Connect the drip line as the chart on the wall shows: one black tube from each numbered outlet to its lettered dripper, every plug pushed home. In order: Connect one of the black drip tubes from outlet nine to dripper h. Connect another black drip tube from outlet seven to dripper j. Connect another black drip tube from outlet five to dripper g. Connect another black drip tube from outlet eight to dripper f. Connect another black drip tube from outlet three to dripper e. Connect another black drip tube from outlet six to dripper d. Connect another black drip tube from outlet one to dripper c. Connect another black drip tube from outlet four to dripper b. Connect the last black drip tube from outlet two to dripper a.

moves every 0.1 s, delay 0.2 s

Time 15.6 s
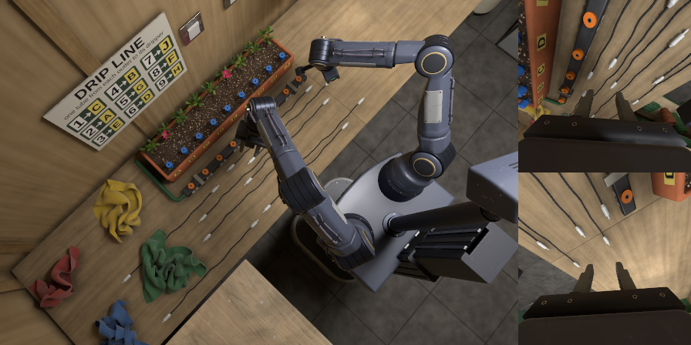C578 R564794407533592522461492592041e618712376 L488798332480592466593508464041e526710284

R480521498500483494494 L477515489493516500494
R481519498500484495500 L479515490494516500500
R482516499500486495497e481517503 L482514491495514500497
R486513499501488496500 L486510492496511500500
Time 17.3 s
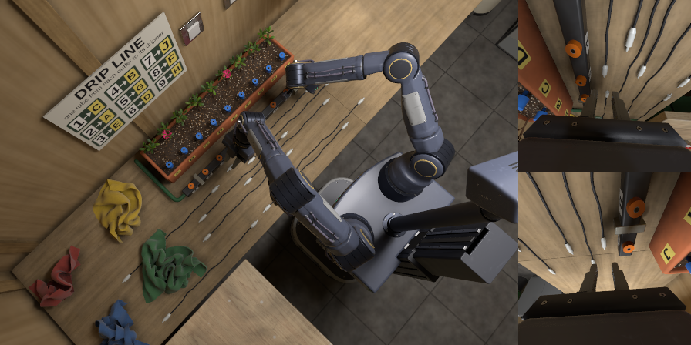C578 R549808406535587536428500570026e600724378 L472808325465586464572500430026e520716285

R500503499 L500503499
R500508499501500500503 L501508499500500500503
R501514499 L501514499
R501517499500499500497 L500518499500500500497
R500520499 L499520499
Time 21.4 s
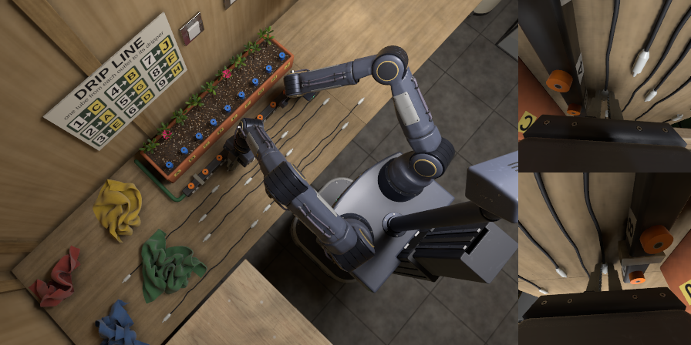C578 R549824407535587536428500570011e595732380 L472824326466587464572500431010e516723291

R502475496498504507500 L511471508506498497500
R501479498498505509500 L510474511508497496500
R500484499498507511500 L508479514510497495500
R500488500497507513500 L507481515511496494500
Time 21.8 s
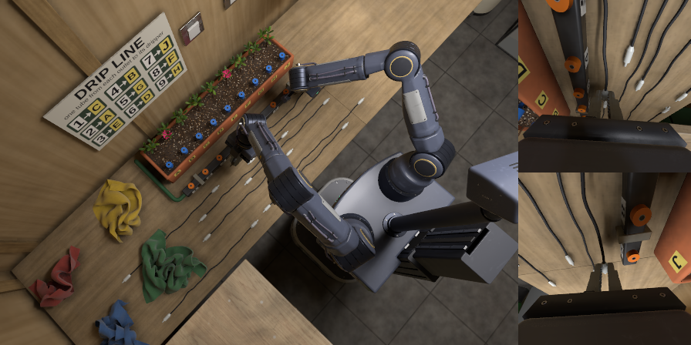C578 R550813405529590533432495573011e602725380 L476813329469590469574503433010e519717286

R500489500497507513500 L507483516511496494500
R501490500498508513500 L507484515511496494500
R501489499498508513500 L507483517512496494500
R501490500497508513500 L508483517512496494500
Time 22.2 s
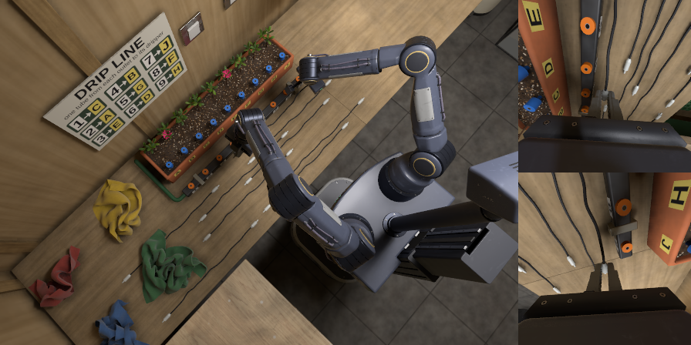C578 R550808405516595527441487580011e610720380 L479805335478596482578506437010e519713281

R501490500497507513500 L508483517512496495500
R501489500497507513500 L507483517512496495500
R501489500497508513500 L507483517512496494500
R501489500497508513500 L507483517512497494500
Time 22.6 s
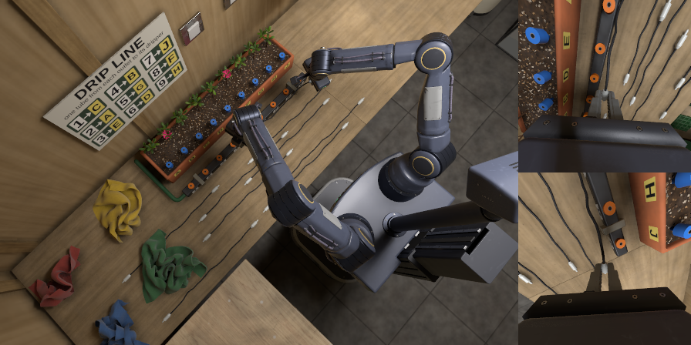C578 R550805406501597523454480586011e619716380 L482798343486599498582510443010e518711276

R500490500498507513500 L506484516511497494500
R501490500498507513500 L506483517512496494500
R502490500497508513500 L506484517512496494500
R501489500497508514500 L507484517512496495500
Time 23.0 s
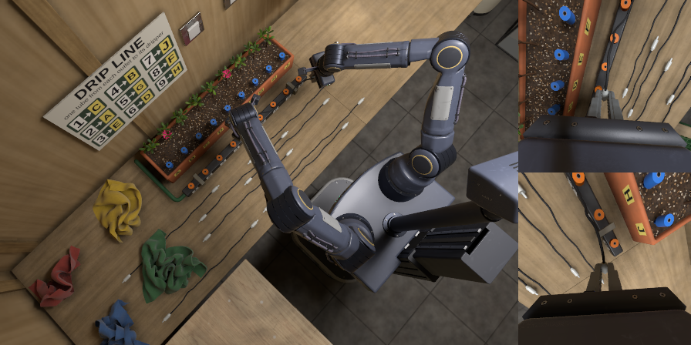C578 R550800406485597520468476591011e628712379 L484791350495599514585512449010e518711273

R500490500498507513500 L507485517511496495500
R500492500498507513500 L508486519511496494500
R499495501497508513500 L510489524512497494500
R497498502497507513500 L513493528512497495500
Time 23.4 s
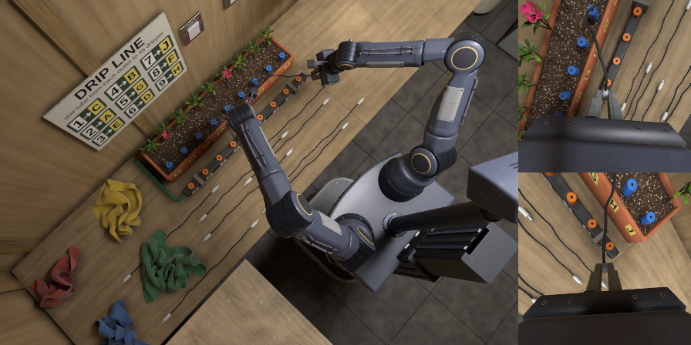C578 R550796406469593520483474595011e636709376 L487785357501596529589512457010e517710270

R495501503497507513500 L515497530512496495500
R495503503498507513500 L516499531512496494500
R495503504498508513500 L515499532512496494500
R495504504498508513500 L515499532512496494500
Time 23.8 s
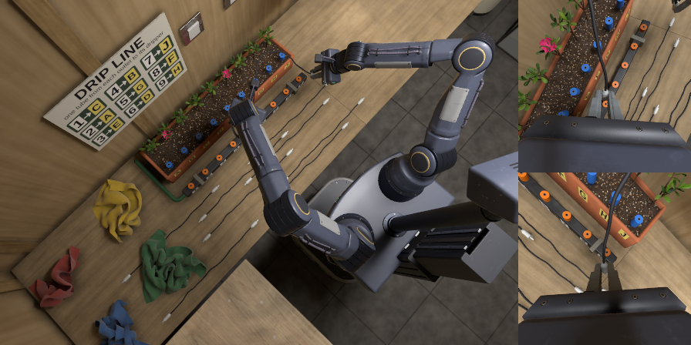C578 R548796408454587520498477597011e641708375 L492783370506589545592512463010e516712271

R494503504497508513500 L515499533512496495500
R494503503497507513500 L514499532511496495500
R495504503498507513500 L515498532511497495500
R494504503498507513500 L515498532512497494500
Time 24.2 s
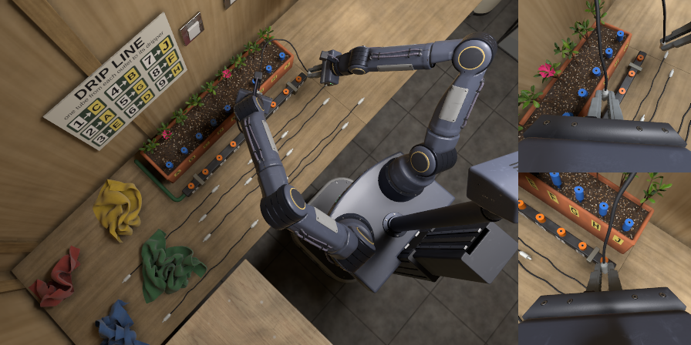C578 R546798410441577523514481597011e642708375 L498783384511580560595509471010e514715275

R494504503498508513500 L515498532512496494500
R494504504498508513500 L514498531512496495500
R494504503498507513500 L514500531512496495500
R494505504498507512500e477503499 L512504532511496495500
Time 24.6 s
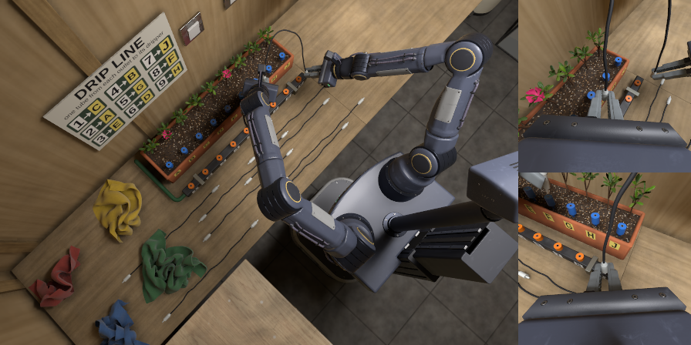C578 R543800411430566528527488596011e637707374 L504783397513568572597505477010e512720280

R494509504498506510500 L509510531510497495500
R493511503498505509500 L505515527508498496500
R495511502499504507500 L501516522506498497500
R496508500500503505500 L500512516505498498500
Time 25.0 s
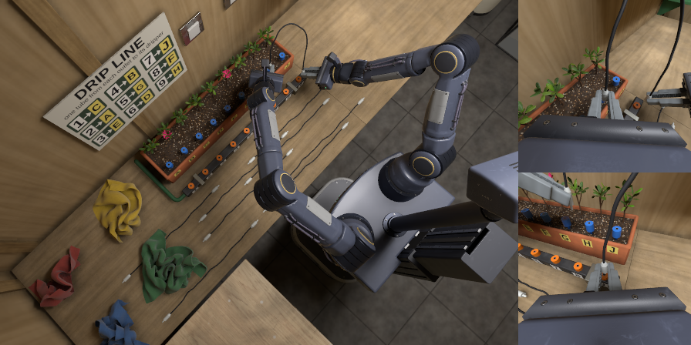C578 R541803413423555533537497593011e628707373 L509786411514555582598501482010e510727287

R498504499 L500506507
L500501501
hold
hold
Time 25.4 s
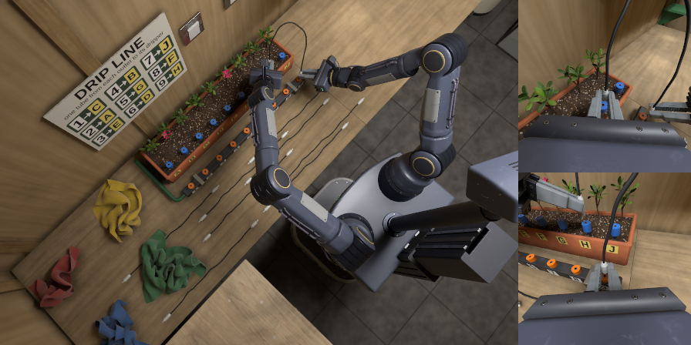C578 R539807414421550535540500591011e623710375 L509790417514550585599500484010e507736292

hold
hold
R500501499 L500501499
R500503498500501500500 L500504499
R499504498 L500505499
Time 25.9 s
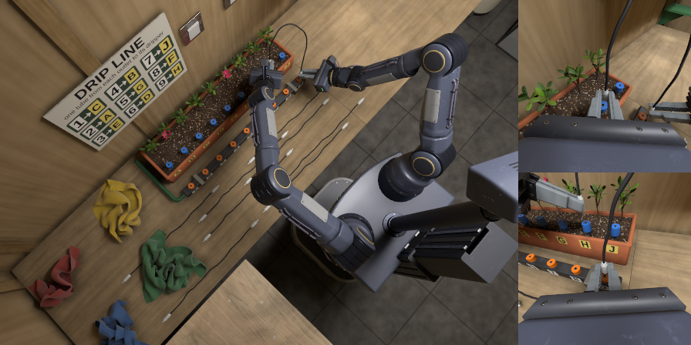C578 R539807414421551535540500592011e623710375 L509790417514551585599500484010e507736292

R499504498 L500505499
R499504498500500501500 L500505499500500501500
R499504498 L501504499
L501502498
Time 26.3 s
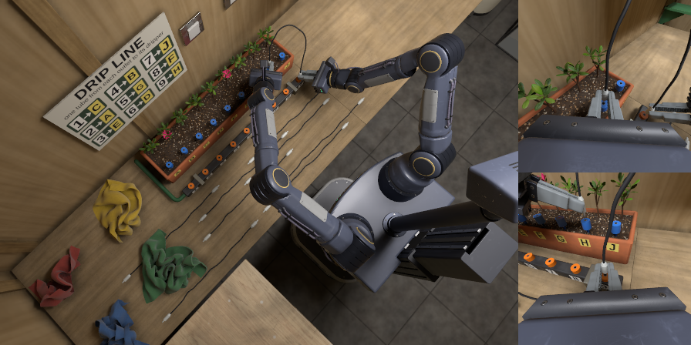C578 R539809414421551536541500591011e621711376 L509793417514551585599500484010e507737292

hold
hold
hold
R501500499 L500500499
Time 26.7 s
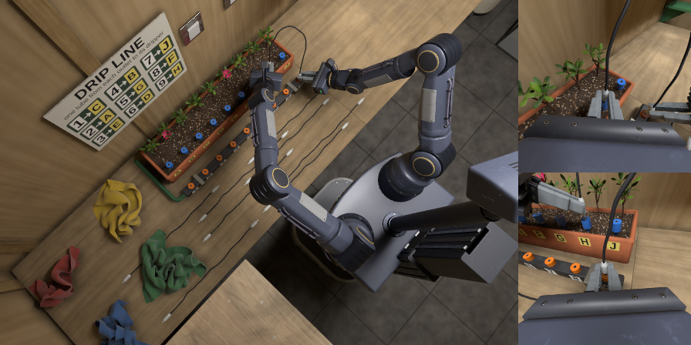C578 R538810413421550536541500591011e620712377 L509794417513551585599501484010e507738293

L500501499
R501502500 L500502499
R500502500 L499503499501500500500
R500503499 L499503499
R500503499 L499504499
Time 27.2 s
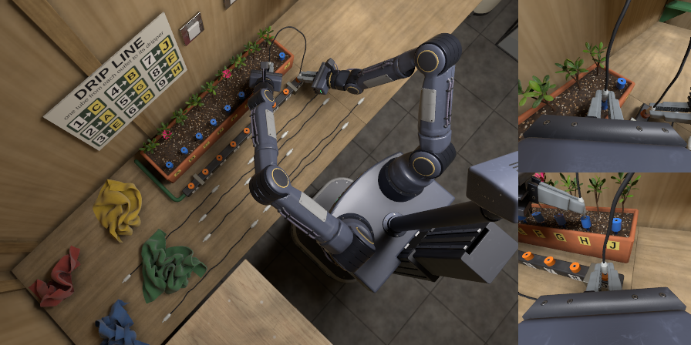C578 R538811413421550536541500591011e620713377 L509794417513551585599501484010e506738293

R500504499 L499505499500500500500
R501504499 L500505499
R500505499 L500505499
R500505499499500499500 L500506499
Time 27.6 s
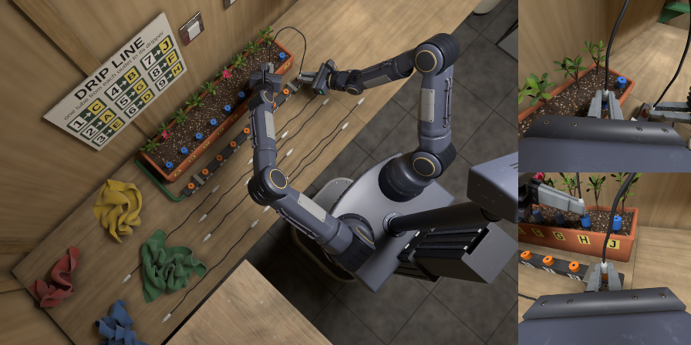C578 R538812413421549536541500591011e619714378 L509796417514550586599500484010e505740292

R500505499 L500507500
R500506499
hold
L499506500
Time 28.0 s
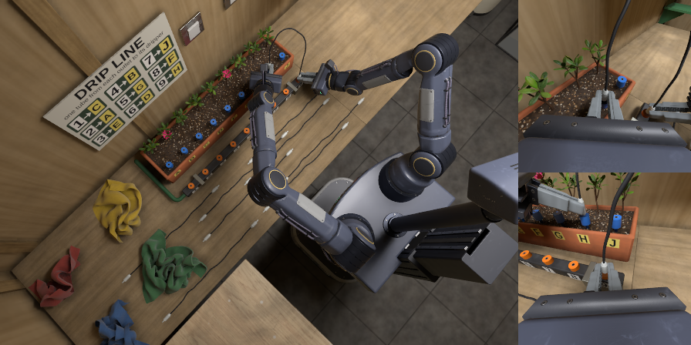C578 R538812413421549536541500591011e619714378 L509796417514549586599500484010e505741292

hold
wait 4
R500503499 L500504500
R500504499 L499505500
L499506500
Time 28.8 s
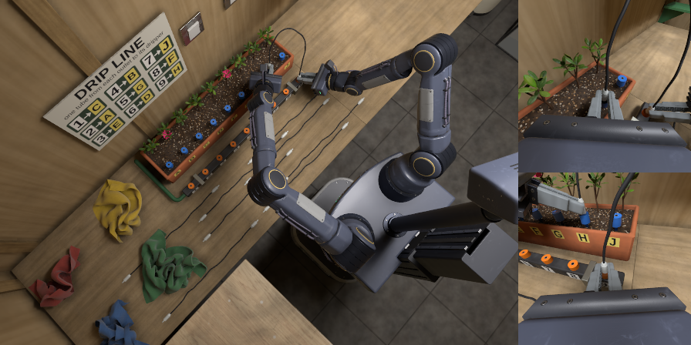C578 R538813413421550536541500591011e618715378 L509797417514550586599500484010e505742293

R500504499
R500504499 L499506500
hold
hold
hold
